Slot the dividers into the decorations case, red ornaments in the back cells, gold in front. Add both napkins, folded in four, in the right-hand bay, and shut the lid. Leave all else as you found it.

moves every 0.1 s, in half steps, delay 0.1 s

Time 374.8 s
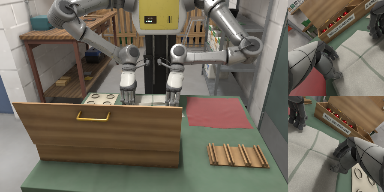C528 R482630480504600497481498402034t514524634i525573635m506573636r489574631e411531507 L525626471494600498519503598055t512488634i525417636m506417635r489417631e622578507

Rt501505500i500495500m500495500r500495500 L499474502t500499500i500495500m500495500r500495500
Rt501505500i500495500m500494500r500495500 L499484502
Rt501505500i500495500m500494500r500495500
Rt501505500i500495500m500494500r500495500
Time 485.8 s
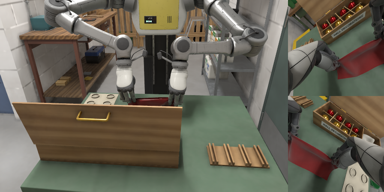C528 R483617461511596525487527404000t517541634i526552635m506552635r489551632e406530511 L527619457497596527512473596000t518454634i526444636m504448635r489449631e616565496

R495530469504500500500t506541477 L496522471504500500500t505461477e481504493
R496528471503500499500t506541477 L497520474t505461477e483502494
R498524477501500498500t506541477 L497518479502500501500t505461477
R498518481t506541477 L500514482t505461477
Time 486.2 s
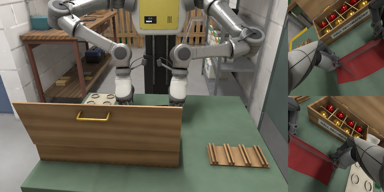C528 R482624454511595529488530405000t517541634i526552635m506552635r489551632e409533509 L526624451497595530512470595000t518454634i526444636m504448635r489449631e613566495

R498514486t506541477 L500512487t505461477
R498510490t506541477 L500508491t505461477
Rt506541477 Lt505461477
R500500500t506541477 L500500500498498499500t505461477
